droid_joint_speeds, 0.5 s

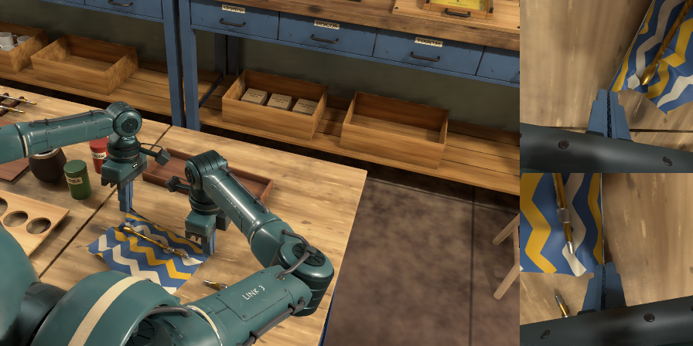R joints 65 23 -77 79 67 -88 -37, 513 -104 18, 0 0 -100, 100 0 0, 2. L joints 72 12 -79 47 79 -92 -55, 556 117 25, -20 -1 -98, -98 -1 20, 2. Torso joints 387. Base. Camera -148 -415 816, 74 23 -63, 33 -94 4

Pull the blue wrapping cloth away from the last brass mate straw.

[0.00, 0.03, 0.00, 0.02, 0.00, 0.00, -0.01, 0.97, 0.00, 0.00, 0.00, 0.00, 0.00, 0.00, 0.00, 1.00, 0.000, 0.000, 0.000, 0.000]
